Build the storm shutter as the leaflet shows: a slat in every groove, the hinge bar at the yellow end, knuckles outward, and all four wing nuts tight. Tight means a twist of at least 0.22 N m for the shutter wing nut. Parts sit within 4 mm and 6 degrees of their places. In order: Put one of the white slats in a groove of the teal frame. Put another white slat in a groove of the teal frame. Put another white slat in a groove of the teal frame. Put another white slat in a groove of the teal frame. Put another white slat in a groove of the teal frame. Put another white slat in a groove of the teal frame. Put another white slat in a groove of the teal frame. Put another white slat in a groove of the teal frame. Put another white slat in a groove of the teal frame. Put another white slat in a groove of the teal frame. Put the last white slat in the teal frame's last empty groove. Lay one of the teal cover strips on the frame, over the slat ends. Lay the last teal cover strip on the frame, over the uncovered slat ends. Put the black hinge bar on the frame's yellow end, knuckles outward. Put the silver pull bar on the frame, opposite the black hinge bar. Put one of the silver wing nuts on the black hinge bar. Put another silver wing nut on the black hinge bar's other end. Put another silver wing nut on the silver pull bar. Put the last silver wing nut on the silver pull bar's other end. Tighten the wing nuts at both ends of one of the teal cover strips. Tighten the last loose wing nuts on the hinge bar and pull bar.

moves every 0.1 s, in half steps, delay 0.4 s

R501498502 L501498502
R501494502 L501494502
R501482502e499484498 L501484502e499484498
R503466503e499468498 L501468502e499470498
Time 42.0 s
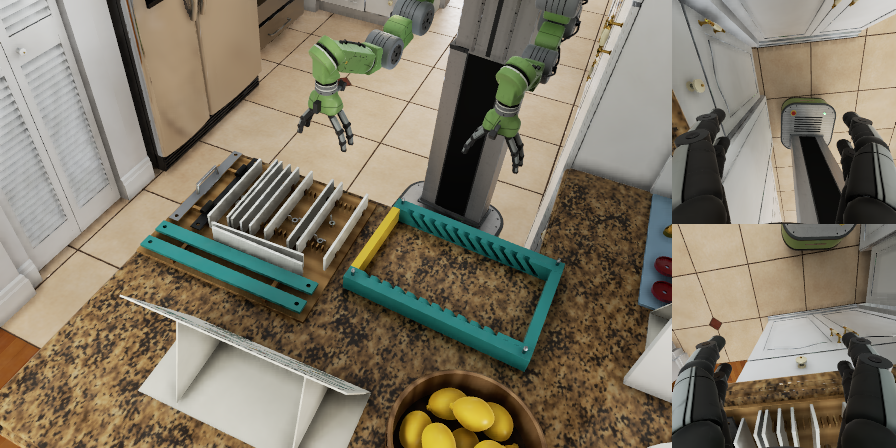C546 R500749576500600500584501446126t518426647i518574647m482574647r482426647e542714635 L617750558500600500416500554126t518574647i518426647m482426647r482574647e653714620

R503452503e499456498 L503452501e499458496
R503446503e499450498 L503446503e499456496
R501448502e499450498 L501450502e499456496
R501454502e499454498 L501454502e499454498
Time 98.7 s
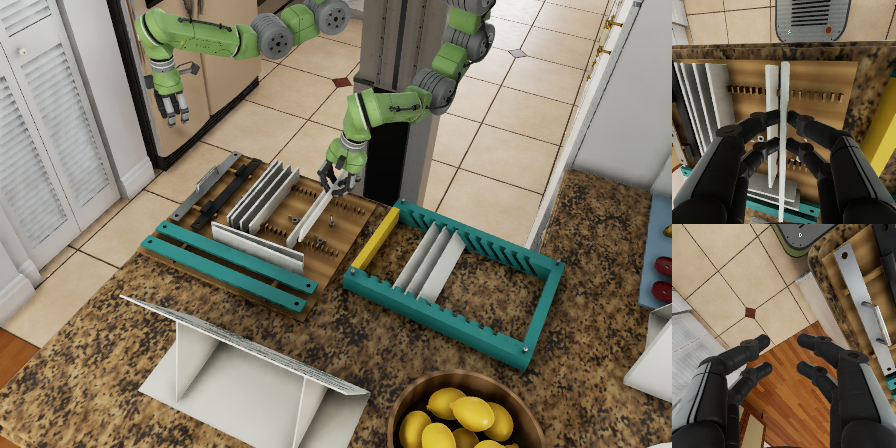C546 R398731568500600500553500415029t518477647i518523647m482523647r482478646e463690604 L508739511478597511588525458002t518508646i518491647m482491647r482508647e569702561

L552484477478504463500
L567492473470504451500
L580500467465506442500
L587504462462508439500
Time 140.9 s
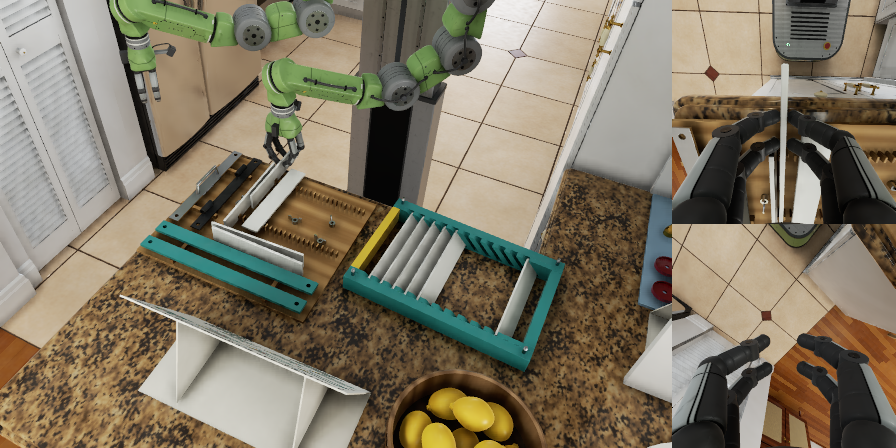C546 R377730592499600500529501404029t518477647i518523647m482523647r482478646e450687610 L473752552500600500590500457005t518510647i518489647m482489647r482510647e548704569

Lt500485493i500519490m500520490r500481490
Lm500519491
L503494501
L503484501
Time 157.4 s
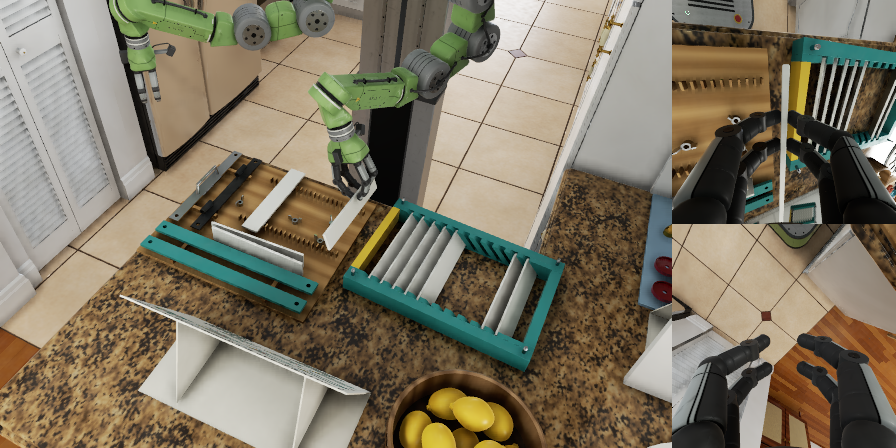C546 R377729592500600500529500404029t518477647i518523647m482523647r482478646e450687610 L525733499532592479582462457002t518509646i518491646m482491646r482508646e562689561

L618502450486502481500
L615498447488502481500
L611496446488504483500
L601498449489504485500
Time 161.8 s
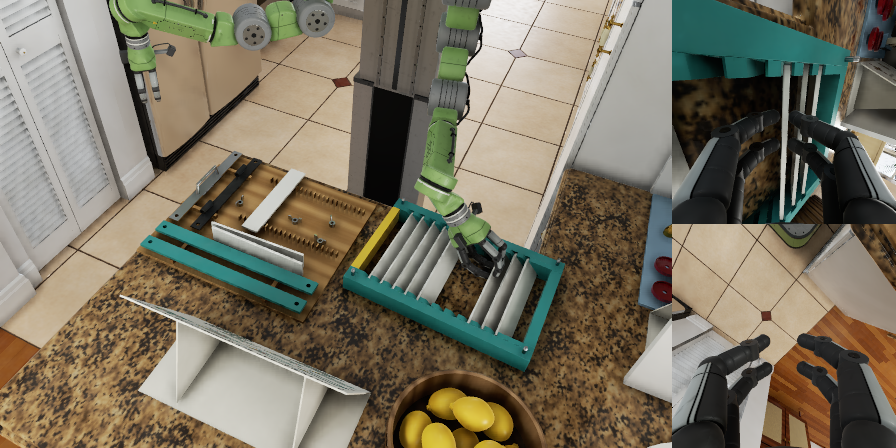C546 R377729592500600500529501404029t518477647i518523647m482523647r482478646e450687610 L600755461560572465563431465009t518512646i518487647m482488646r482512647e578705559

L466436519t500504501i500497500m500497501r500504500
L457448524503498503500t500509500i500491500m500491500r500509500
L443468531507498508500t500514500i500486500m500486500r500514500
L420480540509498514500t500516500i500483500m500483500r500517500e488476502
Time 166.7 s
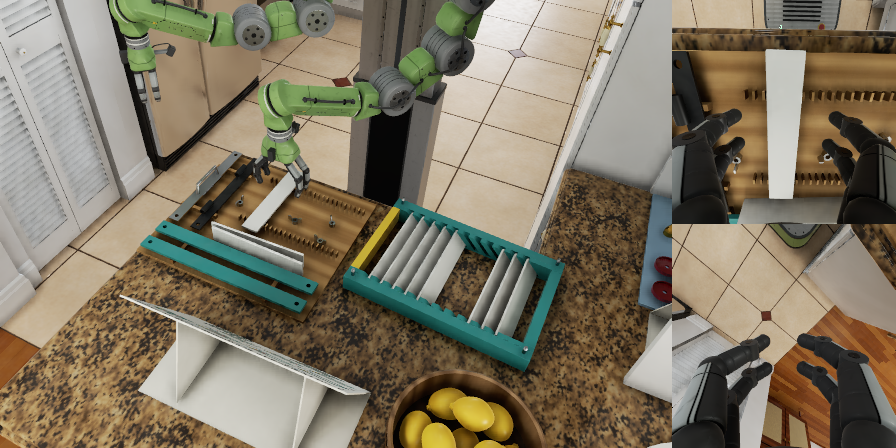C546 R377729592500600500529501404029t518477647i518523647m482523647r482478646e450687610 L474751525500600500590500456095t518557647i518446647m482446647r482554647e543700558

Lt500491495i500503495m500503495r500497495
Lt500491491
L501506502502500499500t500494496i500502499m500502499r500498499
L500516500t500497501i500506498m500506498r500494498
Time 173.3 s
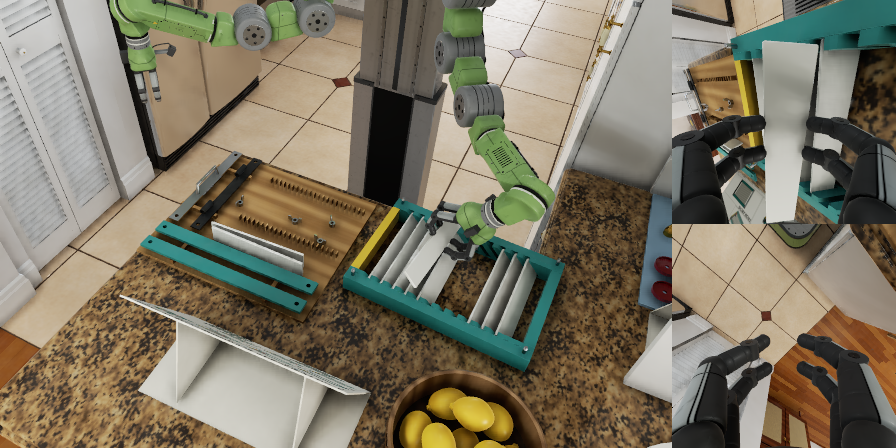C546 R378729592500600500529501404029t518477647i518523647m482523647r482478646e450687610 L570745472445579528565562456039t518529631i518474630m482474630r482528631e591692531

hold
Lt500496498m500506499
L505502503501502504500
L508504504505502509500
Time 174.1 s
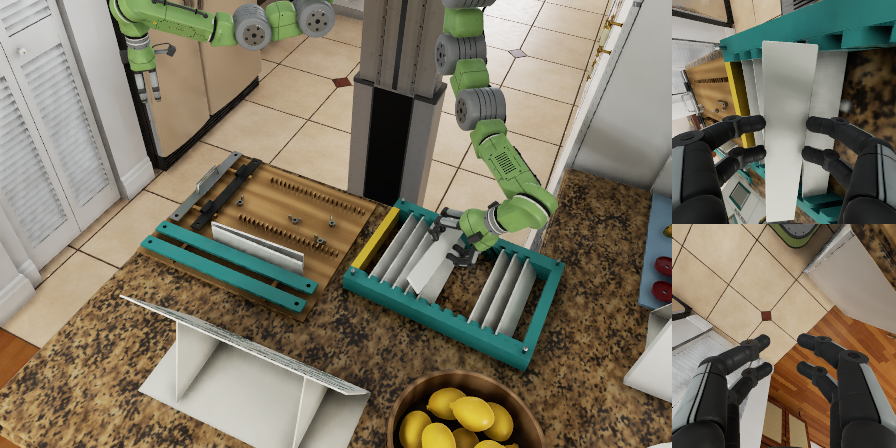C546 R377729592500600500529501404029t518477647i518523647m482523647r482478646e450687610 L571747472444577529564563456039t518529631i518474630m482473631r482528631e591692530

L515516500
L513512502498498494500
L513510502498496492500
L511510501499496490500
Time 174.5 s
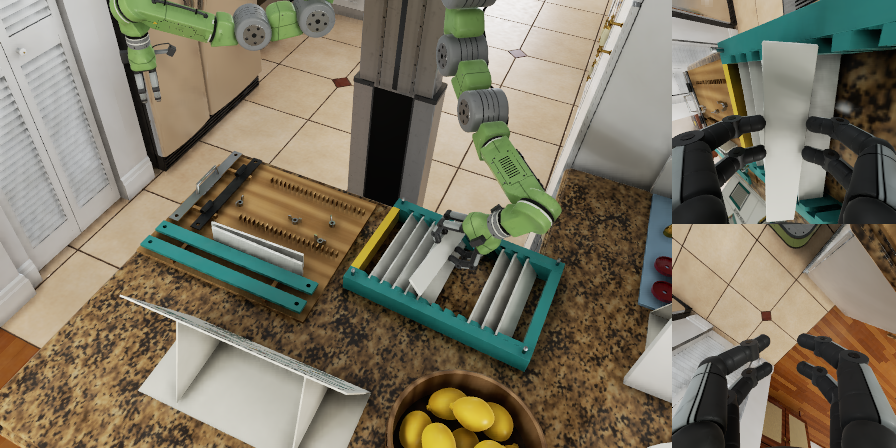C546 R377729592500600500529501404029t518477647i518523647m482523647r482478646e450687610 L573749472443577529564563456039t518529630i518474630m482473631r482528631e592692529

L510508497501494489500i500506499
L511510496501494489500
L513510494500494492500
L513510494498496494500
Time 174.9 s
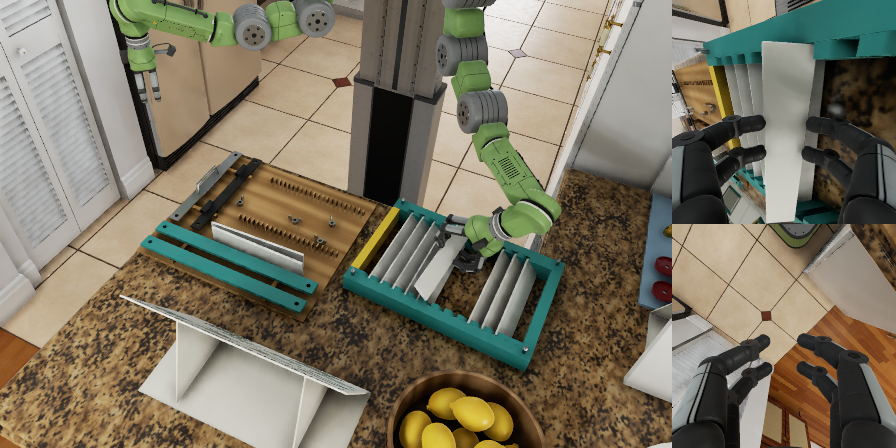C546 R377729592500600500529501404029t518477647i518523647m482523647r482478646e450687610 L575752472447580527568560457039t518529630i518474630m482473631r482528630e593694530

L511510496499498496500t500501501i500506497m500506497r500496499
Lt500498501i500506499m500505499r500497501
L502500499t500497500i500505499m500505499r500496501
Lt500498500i500500502m500500502r500501502
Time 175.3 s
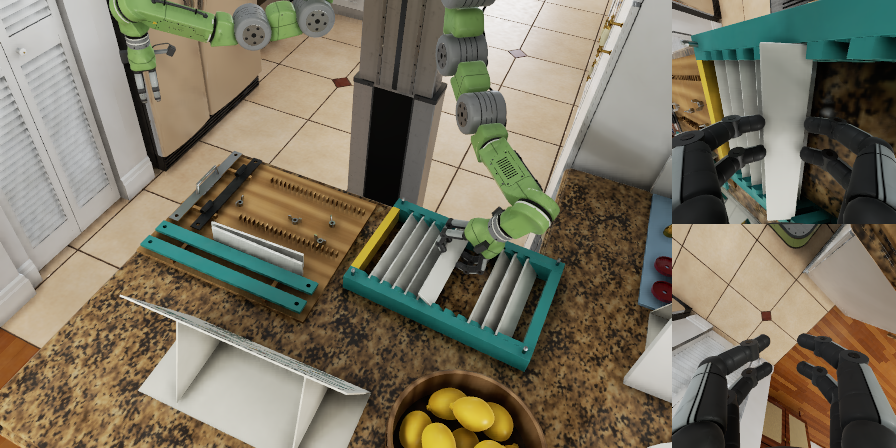C546 R377729592500600500529500404029t518477647i518523647m482523647r482478646e450687610 L578755470451584525574555460033t518526629i518477630m482477630r482521628e592695529

Lt500495501i500503502m500503502r500497502
Lt500495501m500503502r500497502
Lt500494501i500504501m500504501
L504492501t500495500i500505500m500505500r500495500
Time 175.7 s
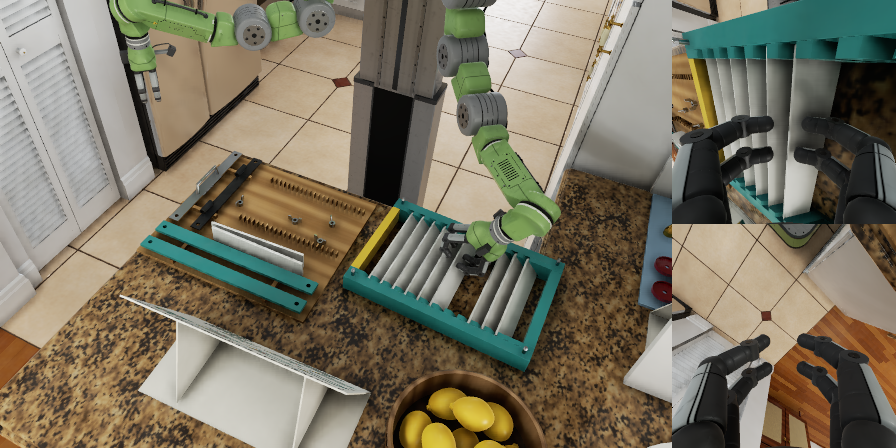C546 R378729591500600501529501404029t518477647i518523647m482523647r482478646e450687610 L578756469452584525574554460025t518524630i518483629m482482628r482518629e593695529

L509482495t500496500i500505500m500505500r500495500e505480490
L514470491t500496500i500505500m500505500r500495500
L515460493t500496500i500505500m500505500r500495500
L513446494t500496500i500505500m500505500r500495500
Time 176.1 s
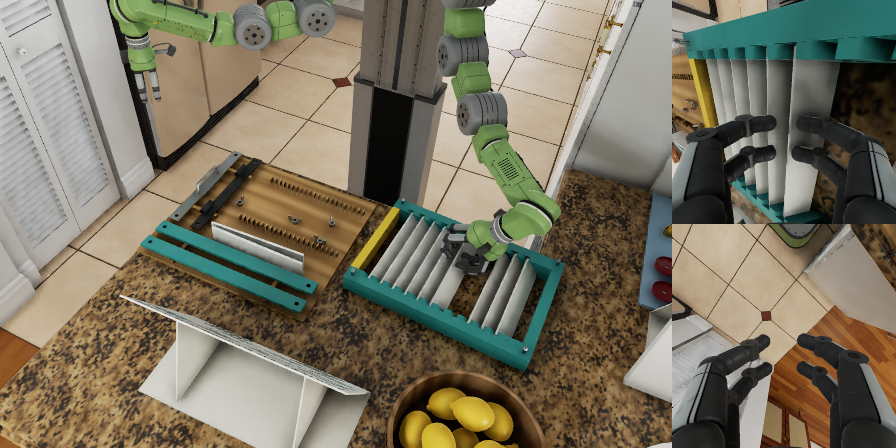C546 R378729592500600500529501404029t518477647i518523647m482523647r482478646e450687610 L579755469452584525574554460016t518517631i518486631m482485631r482515631e593694529

L513432494t500496500i500505500m500505500r500495500
L511432494t500496500i500504500m500504500r500495500
L510440497t500495500
L508456498t500495499
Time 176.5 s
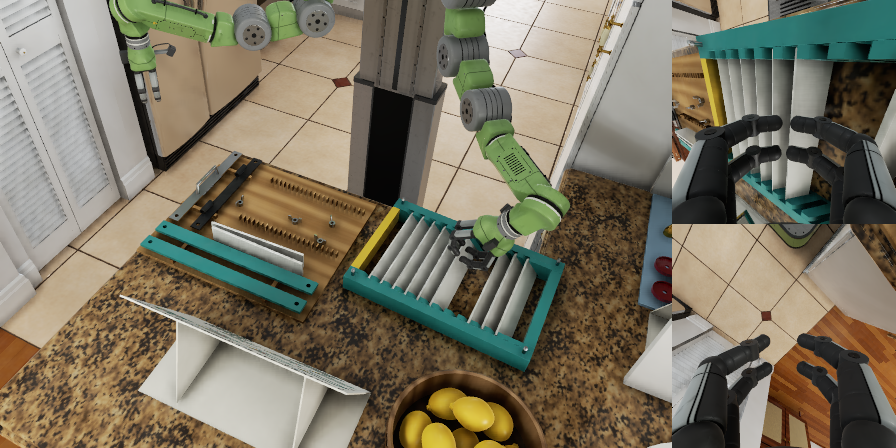C546 R377729592500600501529501404029t518477647i518523647m482523647r482478646e450687610 L581748468452584525574554460006t518513631i518491631m482491631r482510631e594690527

L506470500t500500499i500502499
L503484501t500498498i500505497m500506497r500494497
Lt500496497i500508495m500509495r500491495
L501498502t500494496i500509494m500511493r500490493
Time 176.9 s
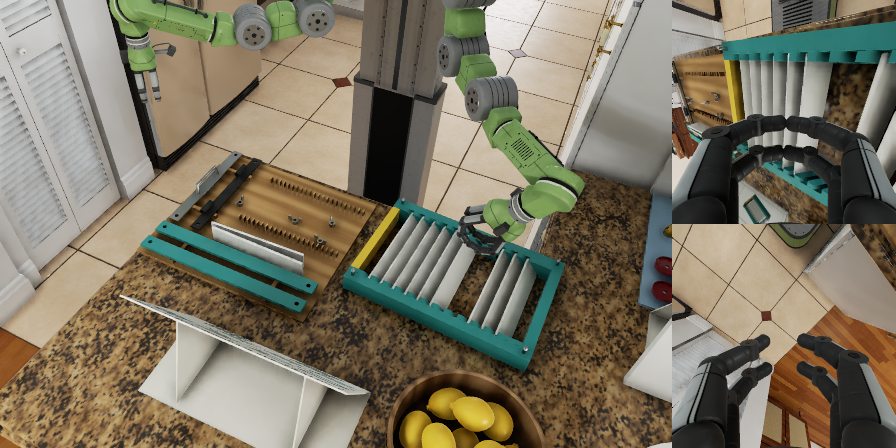C546 R377729592500600500529501404029t518477647i518523647m482523647r482478646e450687610 L583735466452584524574554460000t518508631i518495631m482493632r482506632e595682526

Lr500490494
Lt500495497m500510494
hold
hold
L499498504
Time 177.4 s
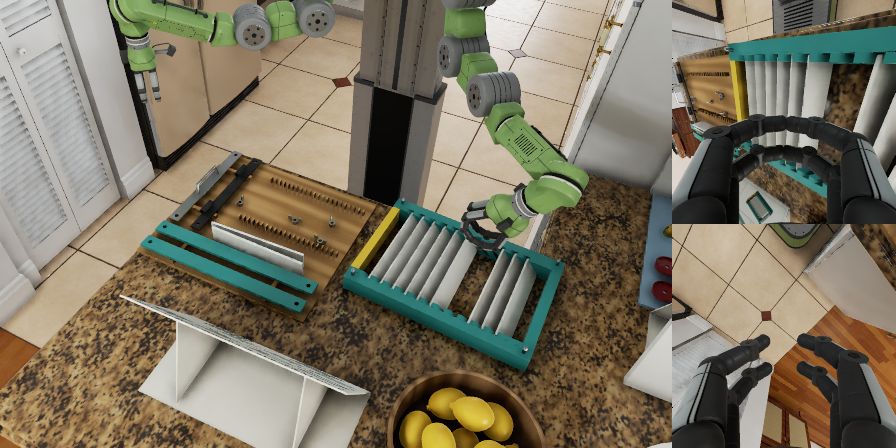C546 R377729592500600500529501404029t518477647i518523647m482523647r482478646e450687610 L583732466452584525574554460000t518507630i518496630m482494631r482505631e595679526

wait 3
Lt500496499i500507497m500509496r500492496
Lt500505506i500496507m500497507r500504507
Lt500530518i500467519m500469518r500531518
Lt500550518i500447519m500449518r500555517
Lt500551508i500441507m500445507r500554507
Lt500536498i500459497m500464498r500535498
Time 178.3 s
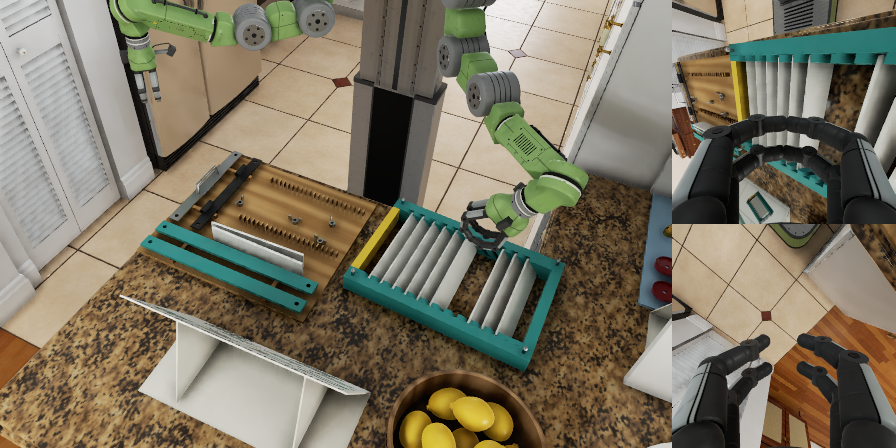C546 R377729592500600500529501404029t518477647i518523647m482523647r482478646e450687610 L583732466452584525574554460000t518508631i518496631m482494632r482506632e595679526

Lm500478495r500520496
Lt500508498r500510497
hold
hold
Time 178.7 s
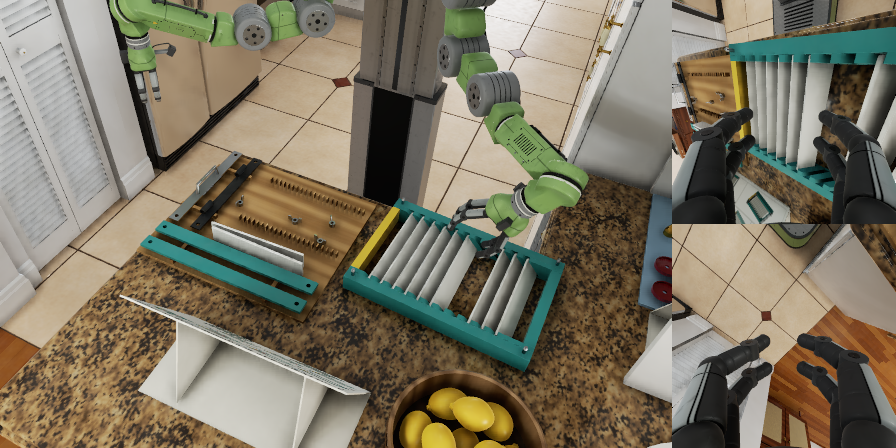C546 R377729592500600500529501404029t518477647i518523647m482523647r482478646e450687610 L583732466452584525574554460093t518555650i518447652m482448652r482554651e595679526

Lt500501500r500501500
L499500503500502500500t500492500i500504500m500504500r500496500
L486500502497506499500t500487500i500509500m500510500r500490500
L471500501491512499500t500488500i500511500m500511500r500488500
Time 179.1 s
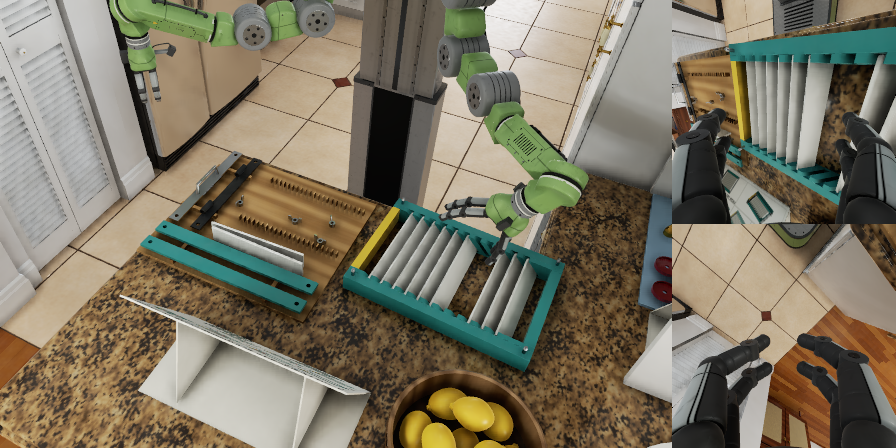C546 R377729592500600500529501404029t518477647i518523647m482523647r482478646e450687610 L583732466452584525574554460126t518574646i518426647m482426647r482573647e595679526

L453500498487520498500t500492500i500511500m500511500r500489500
L436500495482528495500t500494500i500511500m500511500r500489500
L417504495475538495500t500496500i500511500m500511500r500489500
L401508493473544494500t500495500i500511500m500511500r500489500
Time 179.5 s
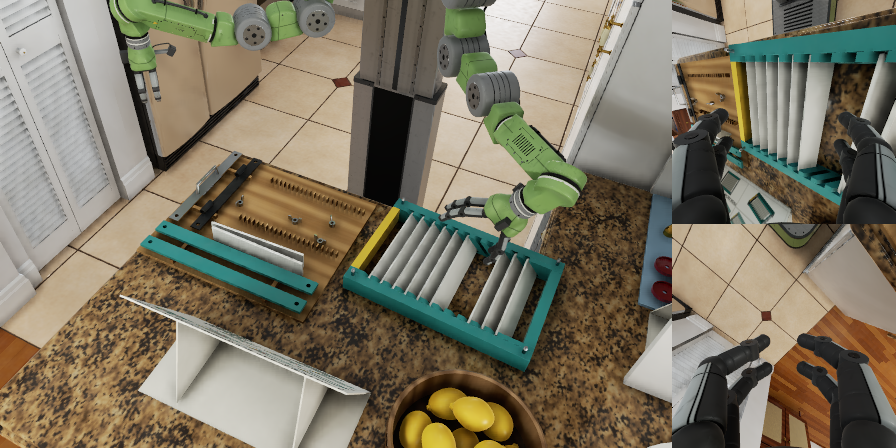C546 R378729592500600500529501404029t518477647i518523647m482523647r482478646e450687610 L582732466453584525573554459119t518566647i518431647m482431647r482568647e594679526

L390510491471550494500t500494500i500511500m500511500r500489500
L383508489471552494500t500493500i500511500m500511500r500488500
L379502490472554492500t500492500i500511500m500511500r500488500
L382498491474554491500t500491500i500511500m500511500r500488500
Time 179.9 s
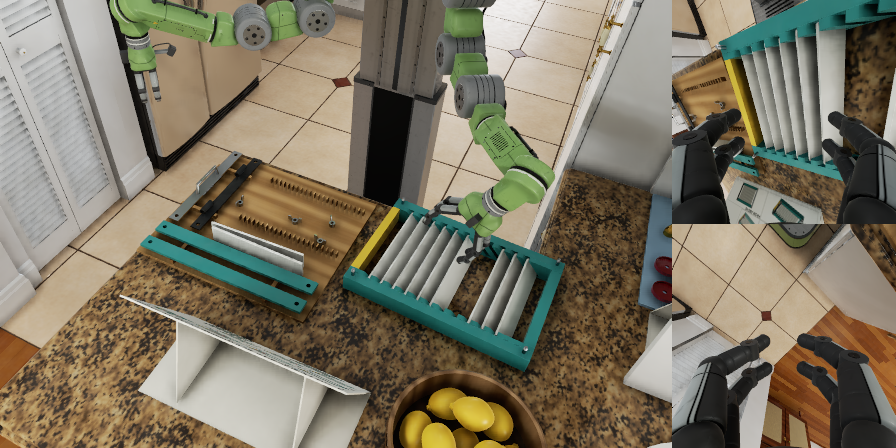C546 R378729592500600501529501404029t518477647i518523647m482523647r482478646e450687610 L569733465460589523564544437095t518557647i518446647m482446647r482554647e587682528

L382496493476556491500t500491500i500512500m500512500r500488500
L382496493476556489500t500492500i500512500m500512500r500488500
L382500493479556488500t500490500i500513500m500513500r500488500
L387504494482554489500t500488500i500513500m500513500r500487500
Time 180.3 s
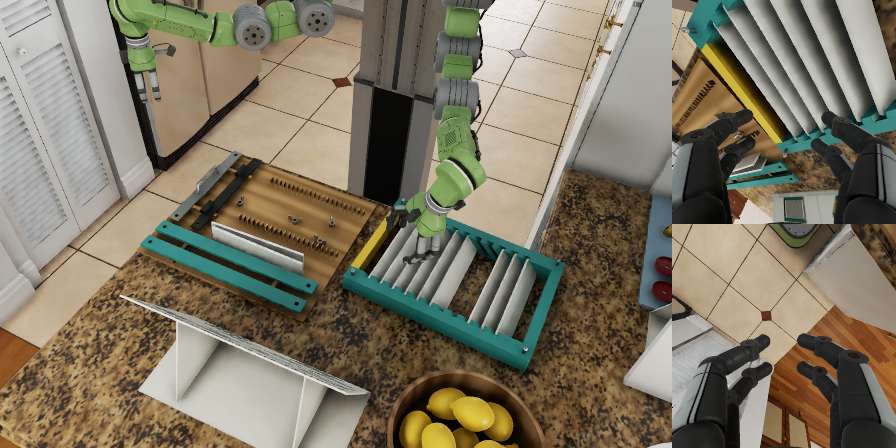C546 R377729592500600501529501404029t518477647i518523647m482523647r482478646e450687610 L544735462474595517536526410073t518548647i518459647m482459647r482540647e574685527

L399506492484548490500t500488500i500512500m500512500r500493500
L415508491486542490500t500487500i500507500m500506500r500494500
L430510491489536491500t500487499i500504499m500504499
L445516492492528494500t500498499i500505498m500505498r500494498
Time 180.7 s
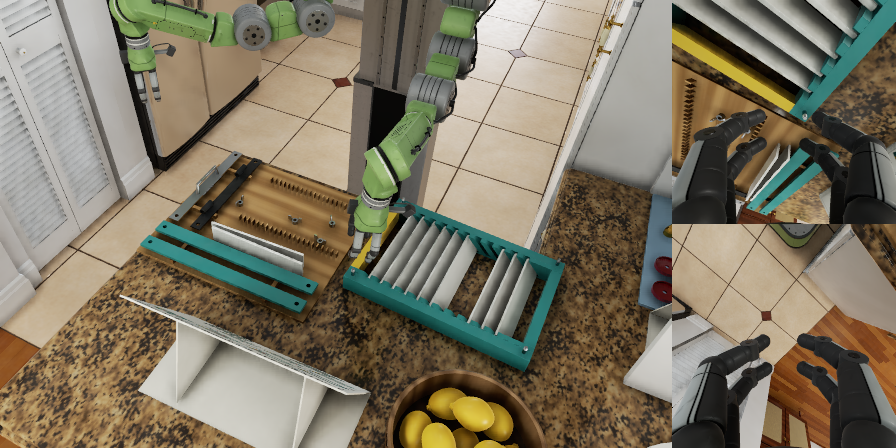C546 R377729592500600501529501404029t518477647i518523647m482523647r482478646e450687610 L518735460488599510496509400047t518537647i518473647m482473647r482525647e558681524

L467528494495518497500t501500500i500501500m500501500r500498500
L487536498496510499500t501500500r500499500
L500530500t500494499i500504498m500504498r500495498
L505518503498500501500t500491498i500510496m500510496r500490496
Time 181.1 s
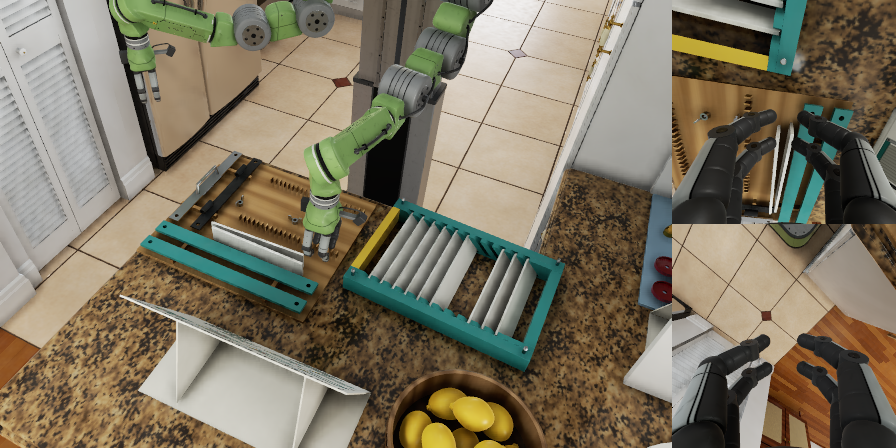C546 R377729592500600501529501404029t518477647i518523647m482523647r482478646e450687610 L497738458499600503462502407018t518518646i518485647m482484647r482516647e541673520

L505508503t500501500i500499500m500499500r500502500
Lt500501501i500495502m500495502r500506502
Lt500501501
Lr500503501
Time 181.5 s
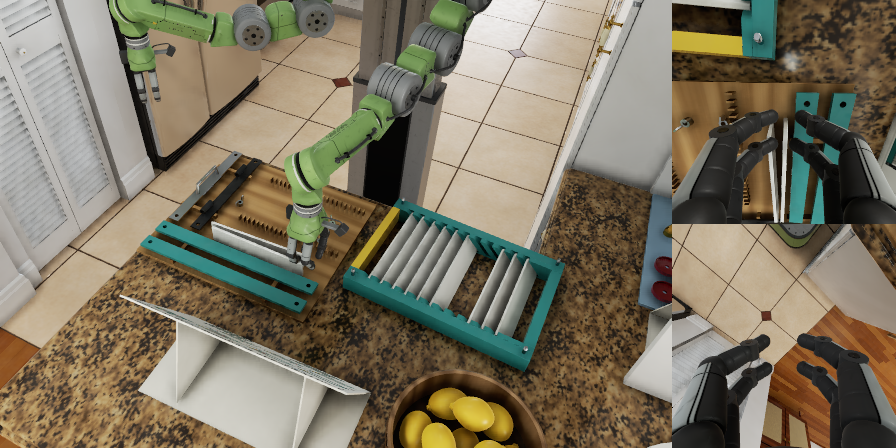C546 R377729592500600500529501404029t518477647i518523647m482523647r482478646e450687610 L493745457500600501456501410013t519516646i518488645m482488645r482512645e539674519

L504498501
hold
L506498500
L506496500
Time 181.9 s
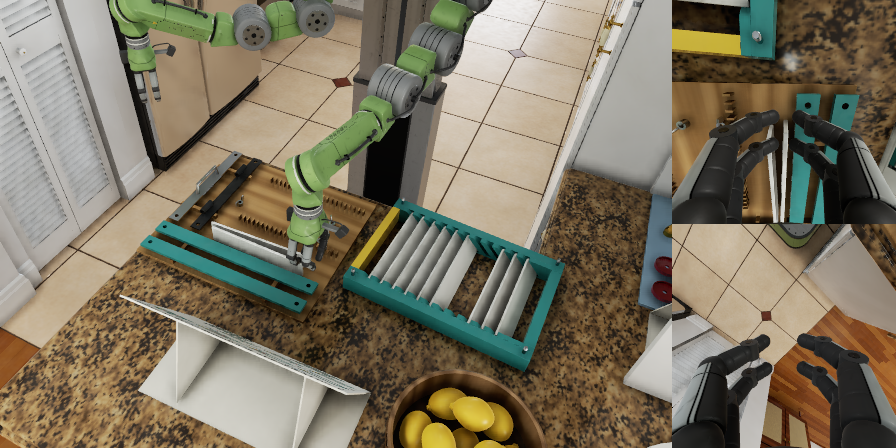C546 R377729592500600500529501404029t518477647i518523647m482523647r482478646e450687610 L493745457500600500456500410014t519516646i518486646m482486646r482514646e539675519

hold
L505498503
hold
Lt500502500i500498500m500498500r500502500
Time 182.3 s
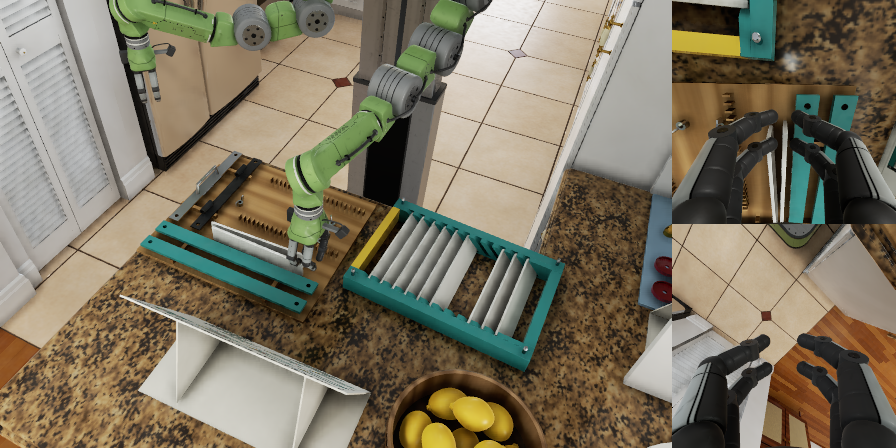C546 R377729592500600500529501404029t518477647i518523647m482523647r482478646e450687610 L494745457500600500456500410014t519515646i518485647m482485646r482515646e539675519

L507504502t500503500i500496500m500497500r500503500
L513512500i500497500m500497500
L513518500
L509520501
L504520505
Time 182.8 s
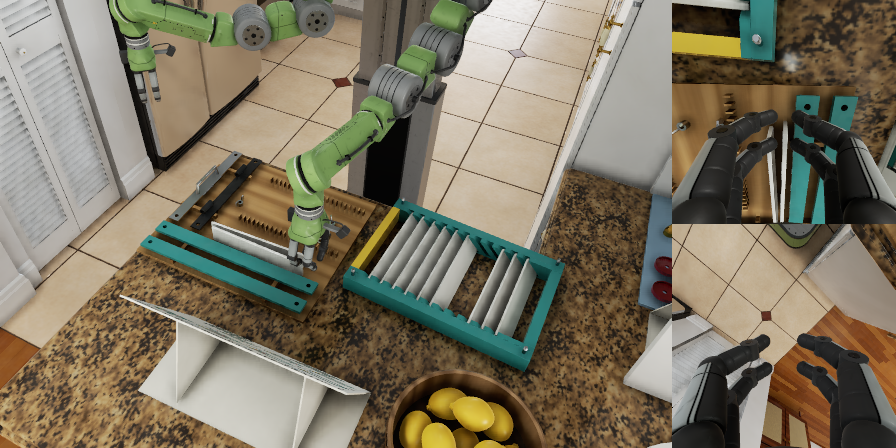C546 R377729592500600500529501404029t518477647i518523647m482523647r482478646e450687610 L494745457500600500456500410016t519516646i518484647m482484647r482516646e540675519

L500518506
L494510506
L490504507
L490500507
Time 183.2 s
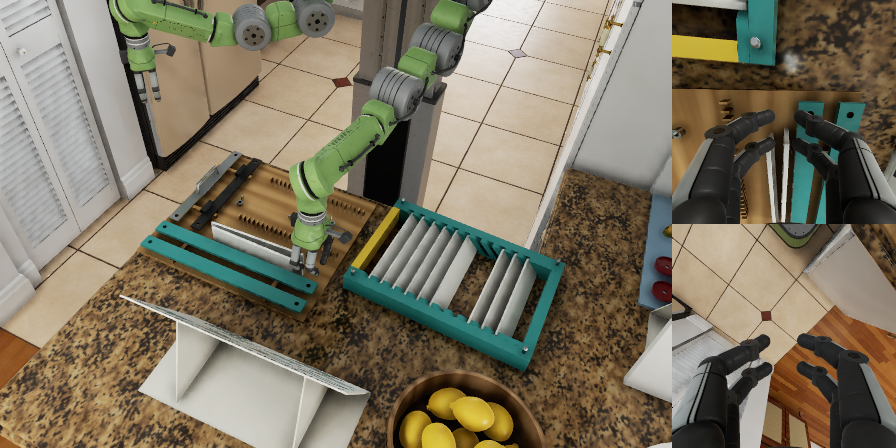C546 R377729592500600500529501404029t518477647i518523647m482523647r482478646e450687610 L495750457500600500456501410020t519518646i518482647m482482647r482518646e540676519

L492500507
L494498502
L499498496
L501498496
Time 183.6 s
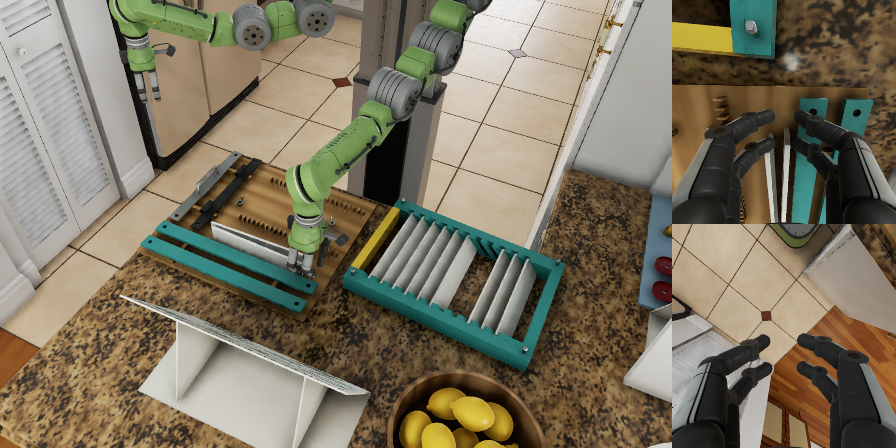C546 R377729592500600500529501404029t518477647i518523647m482523647r482478646e450687610 L493752458501600500456501410020t519518646i518482647m482482647r482518646e539677519

hold
hold
Li500501500m500501500r500499500
Lt500496500i500505500m500505500r500495500
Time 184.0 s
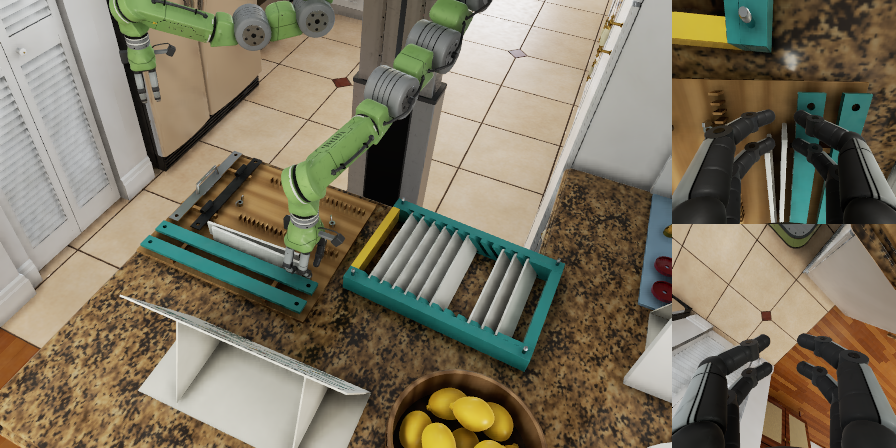C546 R377729592500600500529501404029t518477647i518523647m482523647r482478646e450687610 L491752457500600500456500410020t519518646i518482647m482482647r482518646e538675518

hold
Lt500496500i500505500m500505500r500495500
Lt500496500i500505500m500505500r500495500
Lt500496500i500505500m500505500r500495500
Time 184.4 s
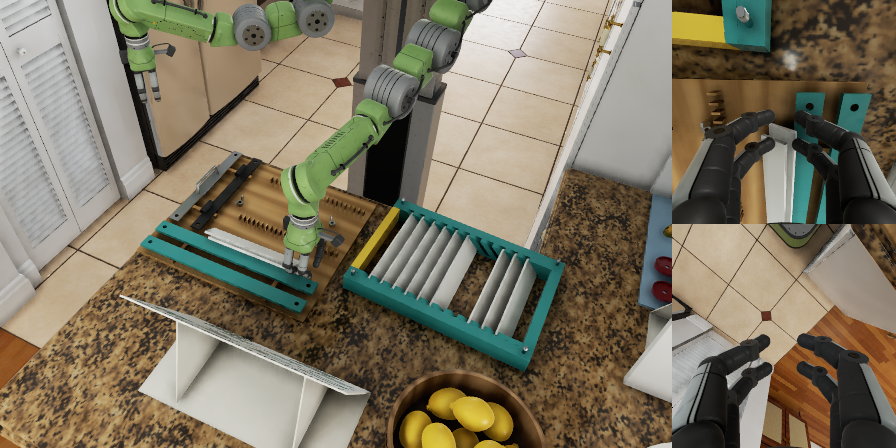C546 R377729592500600500529501404029t518477647i518523647m482523647r482478646e450687610 L491752457500600500456500410020t519518646i518483647m482482647r482518646e537674518

Lt500496500i500505500m500505500r500495500
Lt500496500i500505500m500505500r500495500
Lt500496500i500505500m500505500r500495500
Lt500496500
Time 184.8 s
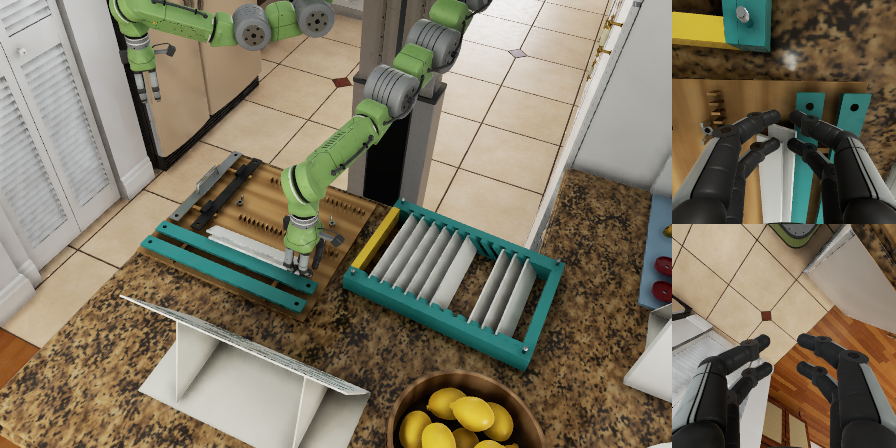C546 R377729592500600500529501404029t518477647i518523647m482523647r482478646e450687610 L491752457500600500456500410006t519511646i518490647m482489647r482511647e537674518

Lt500499500i500502499m500503499r500498499
L513498500t500496498i500508496m500509496r500492496
L522498495t500492497i500514494m500514494r500487494
L529498491t500490496i500515493m500515493r500485493
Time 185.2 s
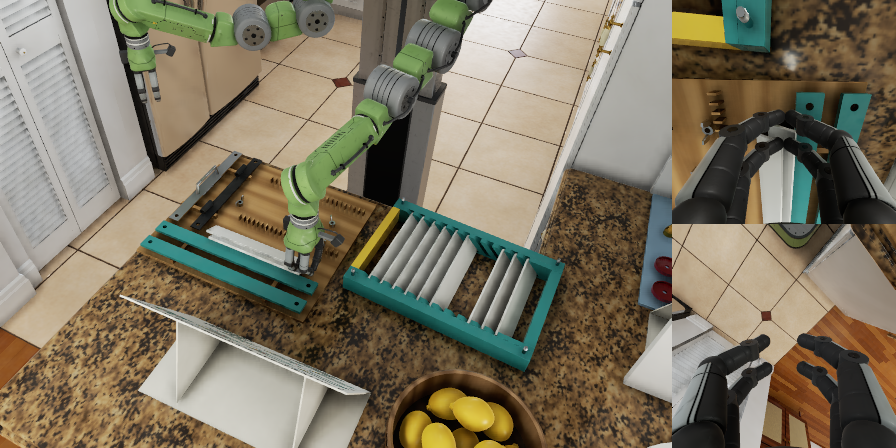C546 R377729592500600500529501404029t518477647i518523647m482523647r482478646e450687610 L491752457500600500456500410000t519507647i518494647m482493647r482507647e537674518

L532498490m500515493r500485493
L534498487
L536498487
L534498487
L534498487
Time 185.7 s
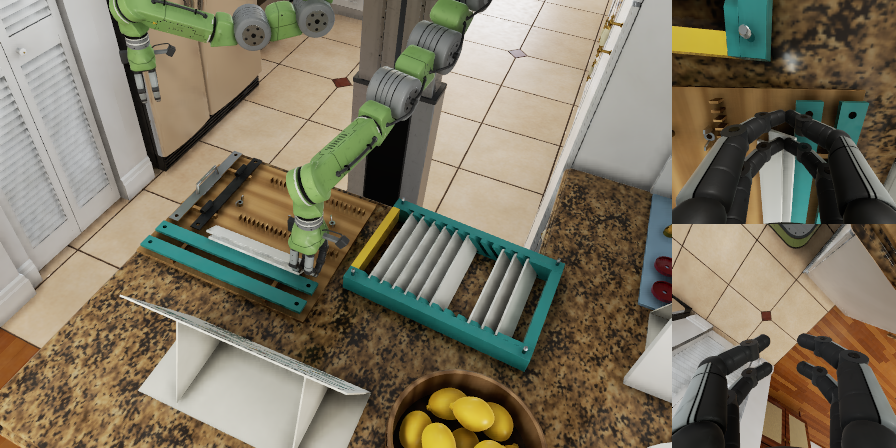C546 R377729592500600500529501404029t518477647i518523647m482523647r482478646e450687610 L495752456500600500456500410000t519507647i518495647m482495647r482506647e539676518

L534498489
L532498490
L532498488
L532498488e512490490
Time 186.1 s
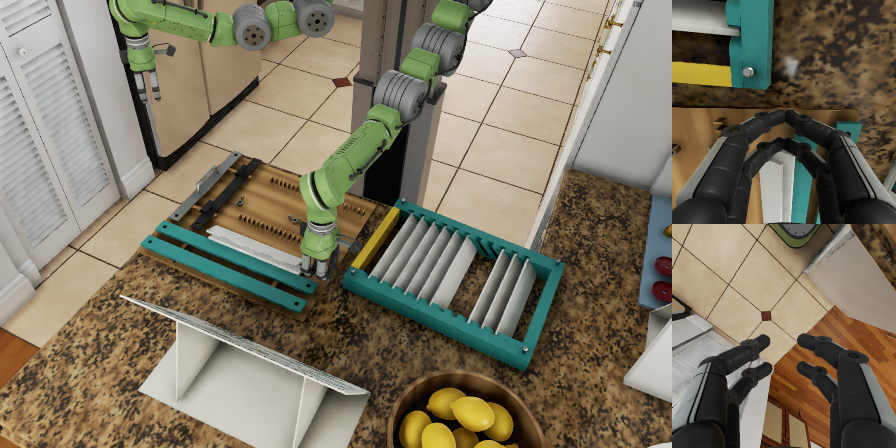C546 R377729592500600500529501404029t518477647i518523647m482523647r482478646e450687610 L501752453500600500456500410000t519506647i518495647m482495647r482506647e543677517

L529498491
L523498493
L516502499t500493496i500510494m500511494r500489494
Lt500500499i500501498m500502498r500498498
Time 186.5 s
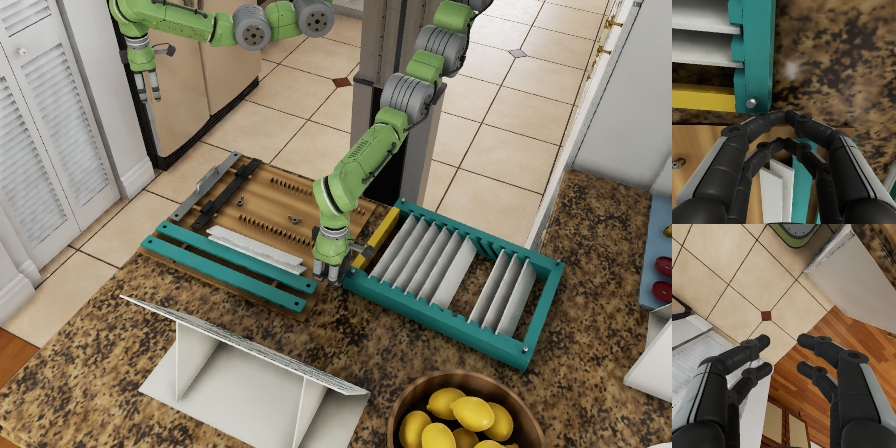C546 R377729592500600500529501404029t518477647i518523647m482523647r482478646e450687610 L508752449500600500456500410000t519506647i518495647m482495647r482506647e547677515

Lt500506500i500491500m500493500r500507500
Lt500507500i500489501m500491500r500509500
Li500487501
Li500485502
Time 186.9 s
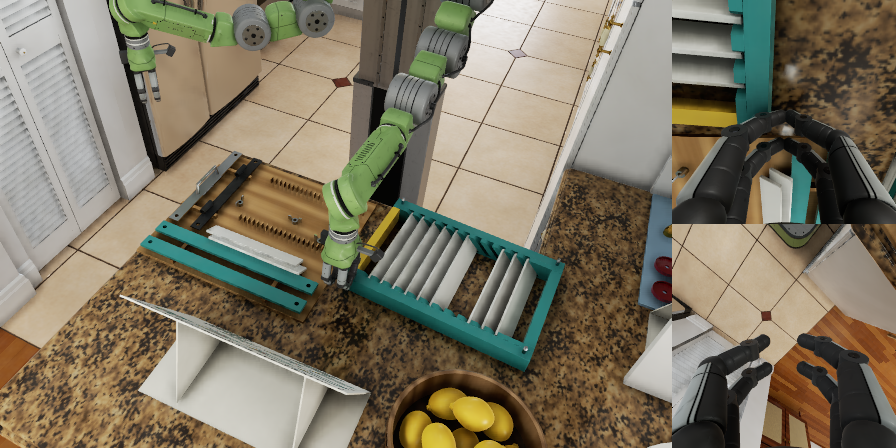C546 R377729592500600500529501404029t518477647i518523647m482523647r482478646e450687610 L512752447500600500456500410000t519507647i518496646m482495647r482506646e548677515

Li500484503
Li500484504
Li500485504
Li500486503
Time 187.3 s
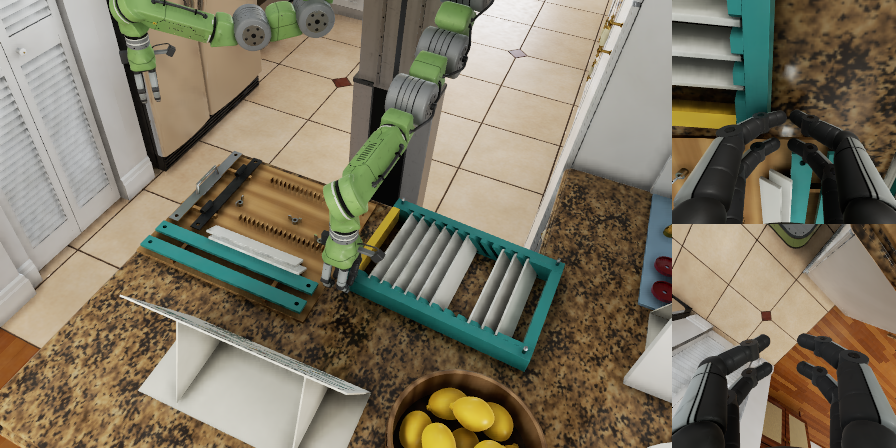C546 R377729592500600501529501404029t518477647i518523647m482523647r482478646e450687610 L512752447500600500456500410005t519514647i518493644m482486646r482514646e548677515

Li500486503
hold
hold
L502494508
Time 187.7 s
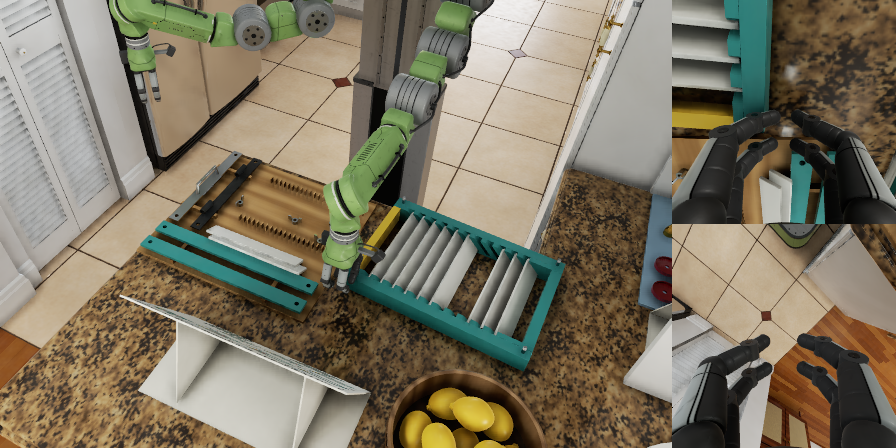C546 R377729592500600500529501404029t518477647i518523647m482523647r482478646e450687610 L512752447500600500456500410012t519515647i518487645m482485647r482515646e548676515

L500484508
L497474509i500493502
L493468511i500498501
L483474514i500502500
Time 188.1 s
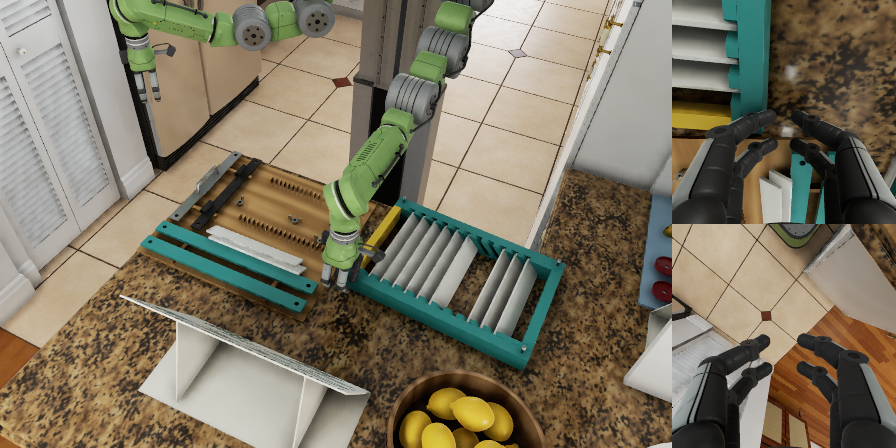C546 R377729592500600501529501404029t518477647i518523647m482523647r482478646e450687610 L512752447501600500456500410016t519515647i518483646m482485647r482515646e548676515

L468486518i500508498
L453496525i500509498
L444500528
L448502527
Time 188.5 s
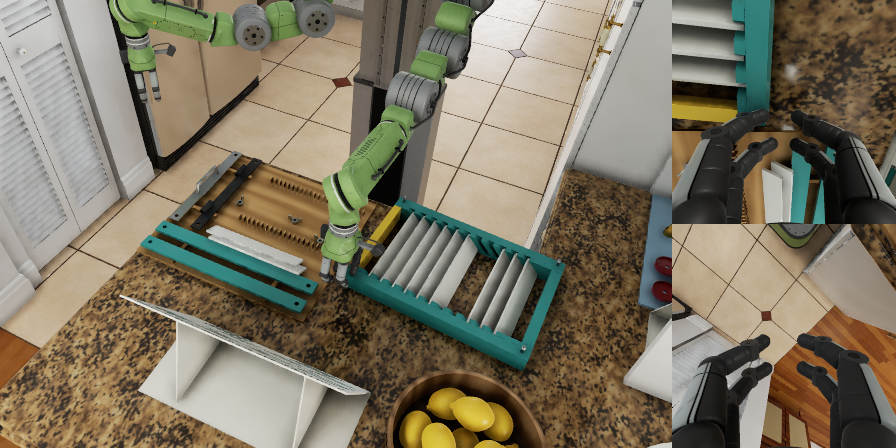C546 R377729592500600500529500404029t518477647i518523647m482523647r482478646e450687610 L511746449500600500456500410023t519515647i518476649m482485647r482515646e548676516

L457498524
L471498520
L483498514
L492498509
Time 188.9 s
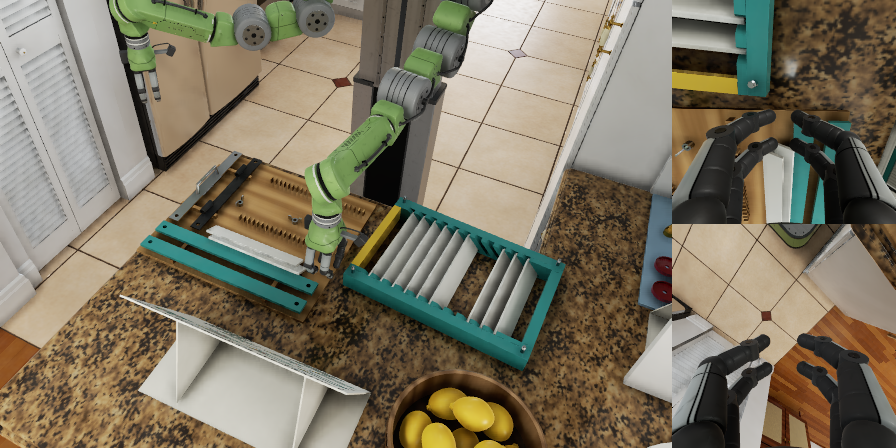C546 R377729592500600500529501404029t518477647i518523647m482523647r482478646e450687610 L500746454501600500456501410015t519515647i518484647m482485647r482515646e542674518

hold
L503498501
hold
Rt500499500r500499500
